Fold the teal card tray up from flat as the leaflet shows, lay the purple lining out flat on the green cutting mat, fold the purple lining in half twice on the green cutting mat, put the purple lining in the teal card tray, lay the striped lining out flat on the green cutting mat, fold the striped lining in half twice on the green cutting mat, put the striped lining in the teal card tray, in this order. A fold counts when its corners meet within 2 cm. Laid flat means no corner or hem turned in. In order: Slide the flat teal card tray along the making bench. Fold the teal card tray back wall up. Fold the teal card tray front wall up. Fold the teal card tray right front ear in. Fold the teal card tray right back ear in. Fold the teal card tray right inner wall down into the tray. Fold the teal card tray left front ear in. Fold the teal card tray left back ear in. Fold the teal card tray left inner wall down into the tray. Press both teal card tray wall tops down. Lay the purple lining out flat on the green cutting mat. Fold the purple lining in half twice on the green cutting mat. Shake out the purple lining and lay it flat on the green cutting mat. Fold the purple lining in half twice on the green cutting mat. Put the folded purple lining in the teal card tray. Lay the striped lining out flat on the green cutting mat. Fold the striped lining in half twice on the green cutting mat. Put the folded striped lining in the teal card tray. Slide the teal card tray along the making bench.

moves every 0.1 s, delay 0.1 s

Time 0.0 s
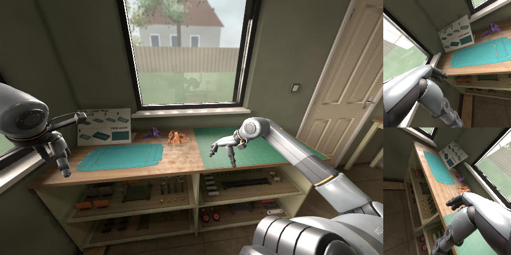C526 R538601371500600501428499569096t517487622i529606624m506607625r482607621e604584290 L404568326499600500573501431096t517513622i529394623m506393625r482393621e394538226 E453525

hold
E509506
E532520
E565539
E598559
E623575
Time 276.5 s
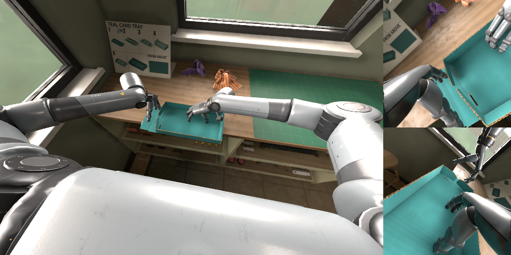C560 R511654348498600501402498521083t517496623i528595625m506596624r483597621e595569291 L448641353492594467481466408096t517513622i529394623m506393625r482393621e386564285 E510560

L491487503507510498500
L492489502508512496500
L492493500507513495500
L492496497507514495500
L492498496507514494500
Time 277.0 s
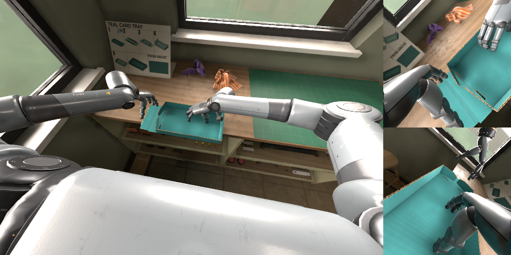C560 R511654348498600501402498521083t517496623i528595625m506596624r483597621e595569291 L444636353492598481460480410096t517513622i529394623m506393625r482393621e381555279 E510560

L493500496506515494500
L493502496506515494500
L493502496506514494500
R502508499 L493501495506514494500
L493501496506514494500
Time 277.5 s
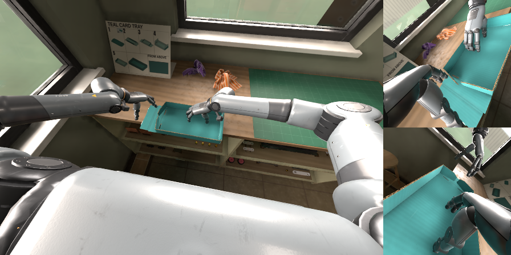C560 R511654348498600501402498521083t517496623i528595625m506596624r483597621e595569291 L440636351500600495436496423096t517513622i529394623m506393625r482393621e379545272 E510560

L493501496506514494500
L493501497506514494500
L493501497506514495500
L494501496506515495500
L494502495506515494500
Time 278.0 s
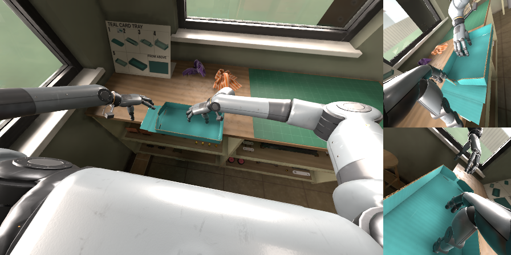C560 R511654348498600501402498521083t517496623i528595625m506596624r483597621e595569291 L437636349511599506419512443096t517513622i529394623m506393625r482393621e379540270 E510560

L494503495505515493500
L493504496503515493500
L493505497502516492500
L493507496501516492500
L493508496500515492500
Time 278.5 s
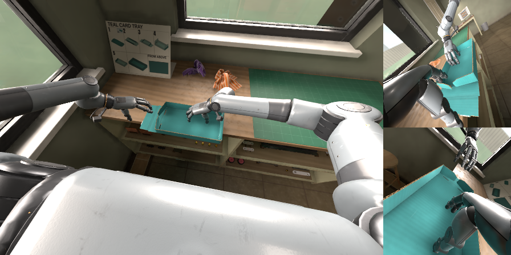C560 R511654348498600501402498521083t517496623i528595625m506596624r483597621e595569291 L433637347526596509409528470096t517513622i529394623m506393625r482393621e378547269 E510560

L492508496500515492500
L492509496501515493500e503533502
L492509497501515493500
L492509497500515493500
L494508498500515493500
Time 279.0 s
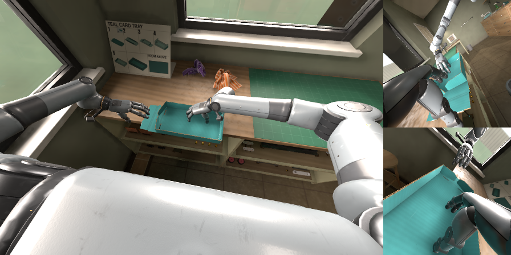C560 R511653348498600501402498521083t517496623i528595625m506596624r483597621e595569291 L430641344541591501409541497096t517513622i529394623m506393625r482393621e379562271 E510560

L495508497500513494500
L496507497500511495500
L496505498500508496500
L497504499500505498500
hold
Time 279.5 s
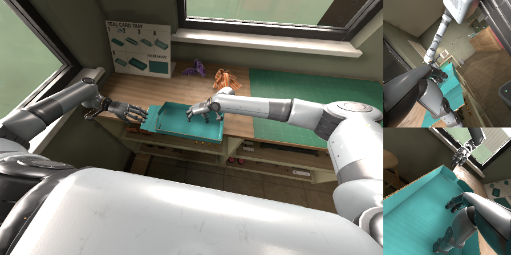C560 R511653348498600501402498521083t517496623i528595625m506596624r483597621e595569291 L427644342550586493415550516096t517513622i529394623m506393625r482393621e384573276 E510560

hold
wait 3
Lm500504500r500501500
Lm500521497r501516501
Li500501500m500548482r504544493
Lm500555460r505562466
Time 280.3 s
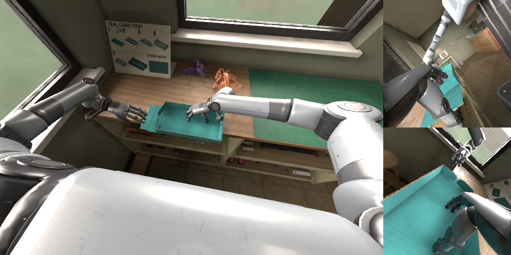C560 R511653348498600501402498521083t517496623i528595625m506596624r483597621e595569291 L427644341550586492415550516091t517513622i529394623m506417621r484412622e384573277 E510560

Lm500539456r503549449
Lr501521457
Lr500504480
Lm500501495r500501493
Lt500498501i499505502r500500496
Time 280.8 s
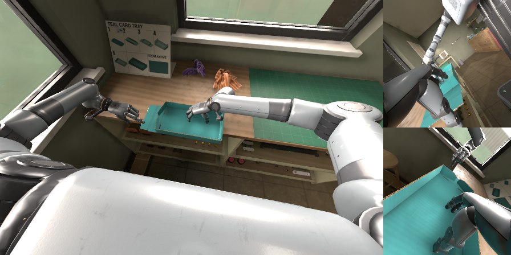C560 R511653348498600501402498521083t517496623i528595625m506596624r483597621e595569291 L427644341550586492415550516071t517513622i529395623m506456577r487460571e384573277 E510560

L501503501t500493502i499513502
L501507501t500489502i498516499
L501511502t500490501
L502513502t500489498i499509491
L502515501t500490493i499511485
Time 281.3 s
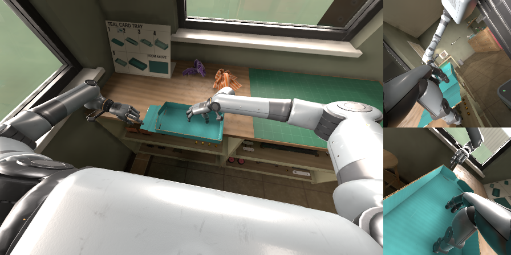C560 R511653348498600501402498521083t517496623i528595625m506596624r483597621e595569291 L428647342550586492415550516051t517502624i527412623m506456575r487459567e385575278 E510560

L502516500t500488488
L503517500t500489486i500503493
L504518500t500493497i500502500r500500499
L506515500t500501500i500501500
L508512499t500500499
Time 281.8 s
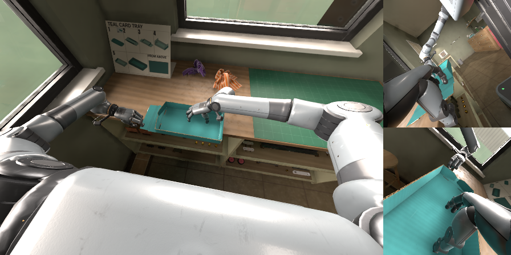C560 R511653348498600501402498521083t517496623i528595625m506596624r483597621e595569291 L429656341550586492415551516030t517486612i527422610m506456575r487459567e388581279 E510560

L511508499t501495497i500504498m500500498r500500499
L513505498t500501498i500499499m500500501r500500501
L514502498t500499497i500499500m500500501r500500501
L513501498m500500501
L511501498
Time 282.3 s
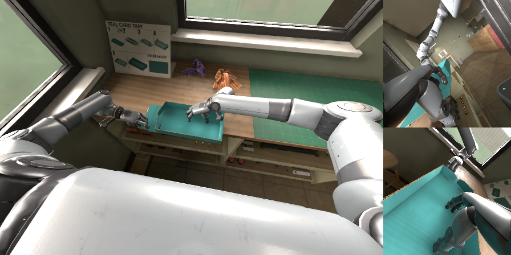C560 R511653348498600501402498521083t517496623i528595625m506596624r483597621e595569291 L436659340550586492415550516029t517485609i527423609m506456575r487459567e389583278 E510560

L509500499
L505497501
L500494502e497493501
L499491502
L500490501
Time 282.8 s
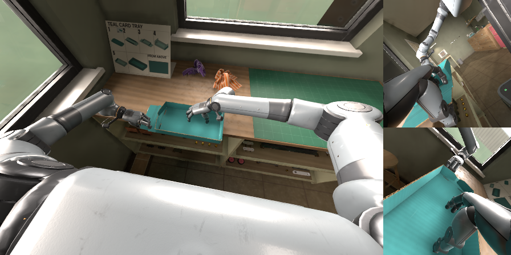C560 R511654348498600501402498521083t517496623i528595625m506596624r483597621e595569291 L439656339550586492415550516028t518485608i527423609m506456575r487459567e388581278 E510560

L501489501
L502487501
L503485502
L504484502
L505484501t499500500
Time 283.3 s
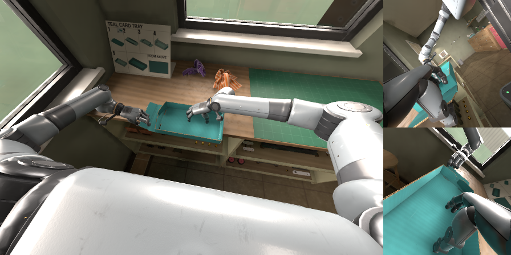C560 R511654348498600501402498521083t517496623i528595625m506596624r483597621e595569291 L440650339550586492415550516029t518485608i527423609m506456575r487459567e386578277 E510560

L507484500
L509484500
L510484501
L511485500
L512486499t500498498e497490501
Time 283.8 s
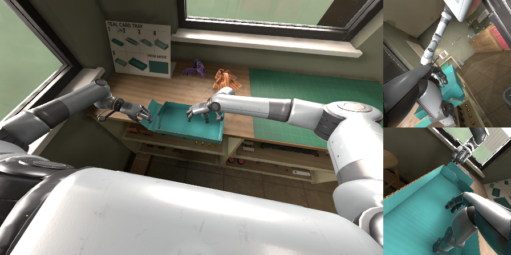C560 R511654348498600501402498521083t517496623i528595625m506596624r483597621e595569291 L444641339550586492415550516030t517486609i527423609m506456575r487459567e383573275 E510560

L514487499
L515488499
L516491499
L517492498
L517494499
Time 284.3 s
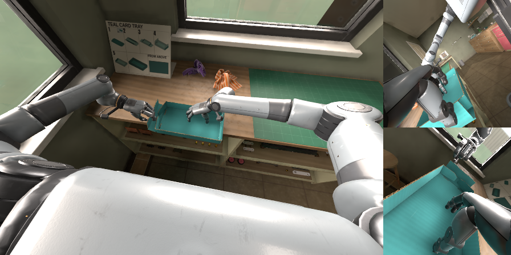C560 R511654348498600501402498521083t517496623i528595625m506596624r483597621e595569291 L451635338550586492415550516028t517484607i527423609m506456575r487459567e382570275 E510560

L514496499
L512498499t500501500
L511498499
L509499501
L507500501
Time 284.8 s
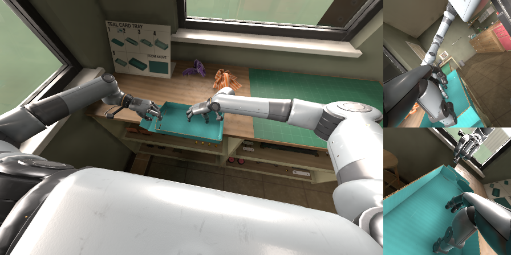C560 R511654348498600501402498521083t517496623i528595625m506596624r483597621e595569291 L459633337550586492415550516028t517484608i527423609m506456575r487459567e383570275 E510560

L506500501
L507500501
L508501501e501499504
L509502500
L510502500
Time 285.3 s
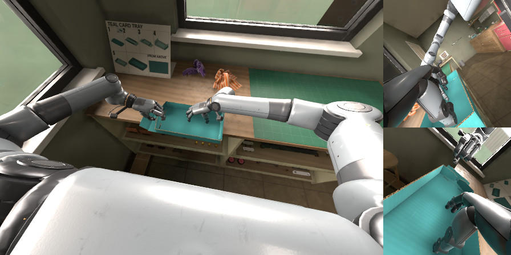C560 R511653348498600501402498521083t517496623i528595625m506596624r483597621e595569291 L462633337550586492415550516028t517484608i527423609m506456575r487459567e383570276 E510560

L510503500
L509503501
L507503501
L505503501
L504503501
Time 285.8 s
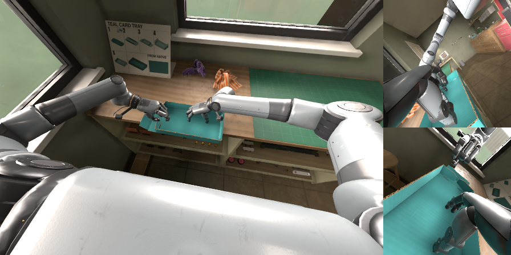C560 R511653348498600501402498521083t517496623i528595625m506596624r483597621e595569291 L467634336550586492415550516028t517484608i527423609m506456575r487459567e384571278 E510560

hold
L501501501
hold
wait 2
Le502514493
Le505526487
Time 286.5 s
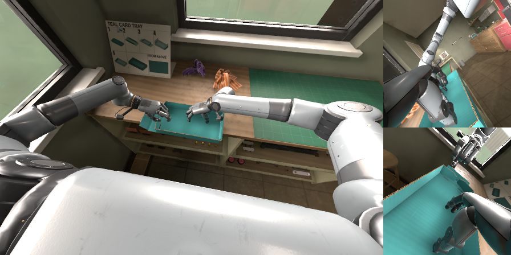C560 R511653348498600501402498521083t517496623i528595625m506596624r483597621e595569291 L468634336550586492415550516028t517484608i527423609m506456575r487459567e384572278 E510560

L500501501e507529486
Le509529486
Le511531486
R502509499 Le514531487
Le517531487
